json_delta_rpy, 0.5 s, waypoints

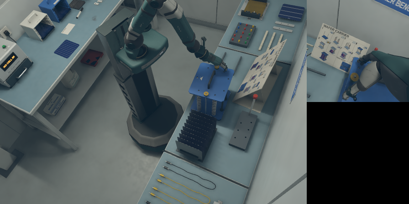R 448 293 280, -5 34 -94, 99 16 0, 96, tips 15 -10 124, 24 103 125, 6 104 126. Base. Camera 1046 -545 1564, -47 26 -85, 68 71 -16

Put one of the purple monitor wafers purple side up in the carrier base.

{"arm": {"position": {"x": 16.6, "y": -82.7, "z": 45.1}, "rotation": {"roll": -5.4, "pitch": -3.0, "yaw": -2.5}, "grip": 0.52, "thumb": {"thumb_x": 0.1, "thumb_y": 27.7, "thumb_z": 0.9}, "index": {"index_x": -0.1, "index_y": -21.7, "index_z": 0.8}, "middle": {"middle_x": 0.0, "middle_y": -23.8, "middle_z": -0.3}}}
